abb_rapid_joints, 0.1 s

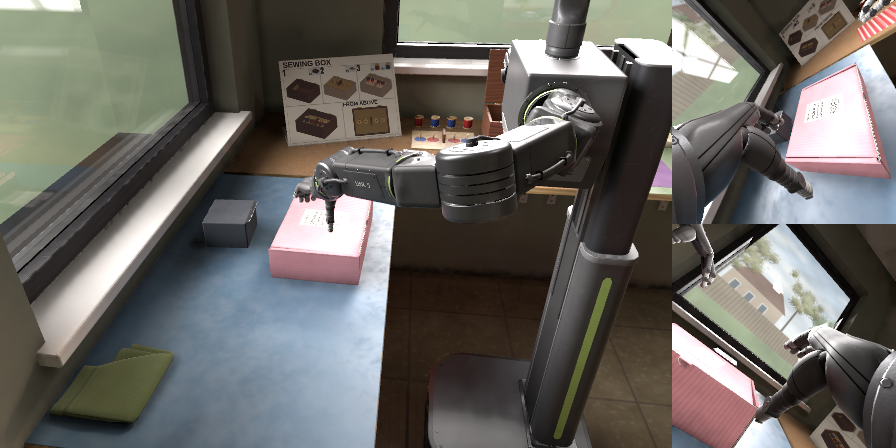R joints -19 42 -52 136 91 60 -88, 344 -116 152, 86 5 -52, 51 3 86, 81, tips 13 -10 103, 18 88 105, 3 90 106, -11 90 102, -24 88 86. L joints 107 64 -123 114 103 -23 -17, 496 171 203, 12 -17 -98, -55 81 -21, 81, tips 13 10 103, 18 -89 104, 3 -89 105, -10 -90 102, -23 -88 86. Torso joints 727. Base. Camera 295 1093 753, 15 -84 -52, -98 -17 -1
T_ROB_R: MoveAbsJ [-19.2,41.8,-52.2,136.5,91.1,59.7,-88.5], vmax, fine, tool0;
T_ROB_R: g_MoveTo 80.6;
T_ROB_R: Set_thumb [12.6,-10.3,103.3];
T_ROB_R: Set_index [17.8,88.0,104.6];
T_ROB_R: Set_middle [3.0,89.9,105.5];
T_ROB_R: Set_ring [-10.7,90.3,102.3];
T_ROB_R: Set_little [-23.8,87.6,85.9];
T_ROB_L: MoveAbsJ [107.2,63.6,-122.6,114.5,103.0,-23.0,-16.5], vmax, fine, tool0;
T_ROB_L: g_MoveTo 80.6;
T_ROB_L: Set_thumb [12.7,10.4,103.3];
T_ROB_L: Set_index [17.5,-88.8,104.3];
T_ROB_L: Set_middle [3.4,-89.2,105.2];
T_ROB_L: Set_ring [-10.4,-89.8,102.1];
T_ROB_L: Set_little [-23.4,-88.0,85.6];
Set_torso [727.4];
Set_base [0.0,0.0,0.0];

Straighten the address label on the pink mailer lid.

T_ROB_R: MoveAbsJ [-20.0,47.3,-49.9,139.6,92.4,59.1,-86.3], vmax, fine, tool0;
T_ROB_R: Set_thumb [12.6,-10.5,103.6];
T_ROB_R: Set_index [17.8,88.9,104.5];
T_ROB_R: Set_middle [3.1,90.1,105.5];
T_ROB_R: Set_ring [-10.6,90.3,102.4];
T_ROB_R: Set_little [-23.7,88.1,85.6];
T_ROB_L: MoveAbsJ [105.5,69.9,-119.6,114.3,108.3,-24.4,-24.3], vmax, fine, tool0;
T_ROB_L: Set_thumb [12.8,10.4,103.4];
T_ROB_L: Set_index [17.8,-88.4,104.3];
T_ROB_L: Set_middle [3.5,-89.4,105.2];
T_ROB_L: Set_ring [-10.3,-89.5,102.3];
T_ROB_L: Set_little [-23.5,-87.8,86.2];
Set_base [-0.2,-0.1,0.0];
